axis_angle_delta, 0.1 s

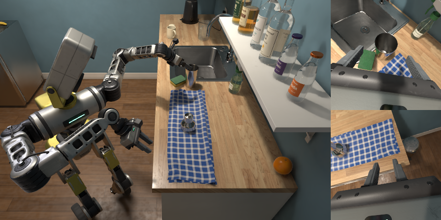R 424 139 1072, 50 43 -75, 65 -76 0, 35. L 130 682 1103, 13 76 -64, 98 -17 0, 110. Camera 859 -202 1775, -52 52 -68, 71 71 0

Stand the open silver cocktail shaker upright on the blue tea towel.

right position: 0.0 0.0 0.0
left position: 0.1 0.0 0.0; rotation: -0.77 -0.10 0.63 0.4; gripper: 11.0
